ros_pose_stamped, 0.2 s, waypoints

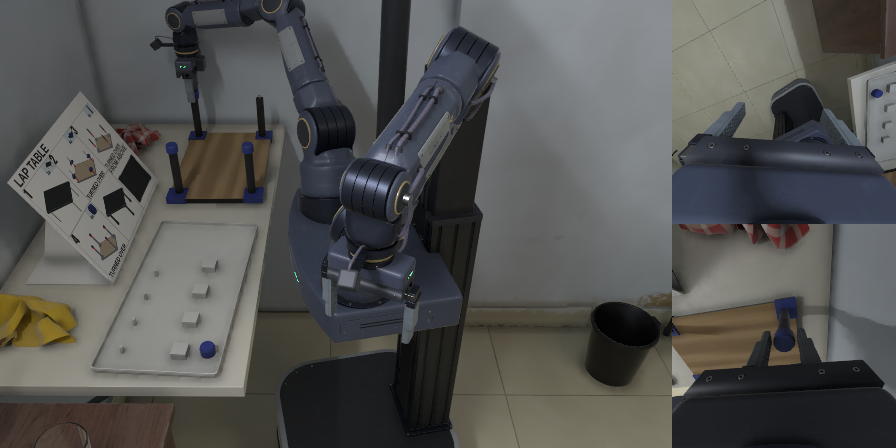R 363 -650 151, 0 1 -100, -26 -97 -1, 37. L 124 447 268, 0 0 -100, 78 -62 0, 110. Base. Camera 303 1082 918, -16 -79 -59, -98 20 0
right_pose: {position: {x: 0.3635, y: -0.6495, z: 0.1508}, orientation: {x: -0.992, y: 0.130, z: 0.000, w: 0.003}}
right_gripper: {position: 0.0366}
left_pose: {position: {x: 0.1236, y: 0.4473, z: 0.2684}, orientation: {x: 0.901, y: 0.434, z: 0.002, w: 0.001}}
left_gripper: {position: 0.1100}
base: {forward: 0.0000, left: 0.0000, turn_left: 0.000}

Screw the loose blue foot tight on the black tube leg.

right_pose: {position: {x: 0.3632, y: -0.6493, z: 0.1511}, orientation: {x: -0.989, y: -0.145, z: -0.001, w: 0.003}}
left_pose: {position: {x: 0.1237, y: 0.4474, z: 0.2684}, orientation: {x: 0.901, y: 0.434, z: 0.001, w: 0.001}}
base: {forward: 0.0002, left: 0.0001, turn_left: 0.000}
